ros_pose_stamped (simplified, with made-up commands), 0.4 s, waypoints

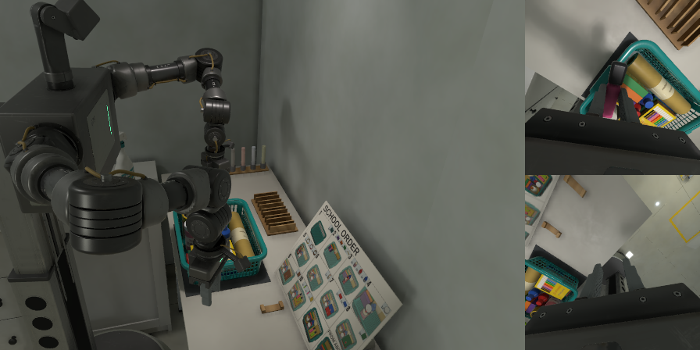R 428 -383 1102, 0 0 -100, -42 -91 0, 36. L 434 212 1017, 0 0 -100, 60 -80 0, 23. Base. Camera 452 -1072 1820, 10 86 -51, 100 -9 4
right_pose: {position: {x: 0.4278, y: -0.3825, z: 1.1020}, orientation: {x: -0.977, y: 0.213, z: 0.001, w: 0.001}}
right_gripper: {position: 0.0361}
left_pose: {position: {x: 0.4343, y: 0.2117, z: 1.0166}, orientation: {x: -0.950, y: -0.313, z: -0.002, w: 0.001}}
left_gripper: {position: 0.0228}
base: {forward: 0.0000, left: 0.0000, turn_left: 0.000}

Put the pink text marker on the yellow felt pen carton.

right_pose: {position: {x: 0.4275, y: -0.3826, z: 1.1028}, orientation: {x: -0.977, y: 0.213, z: 0.001, w: 0.002}}
left_pose: {position: {x: 0.4267, y: 0.0493, z: 1.0415}, orientation: {x: -0.990, y: -0.141, z: 0.000, w: 0.001}}
left_gripper: {position: 0.0121}
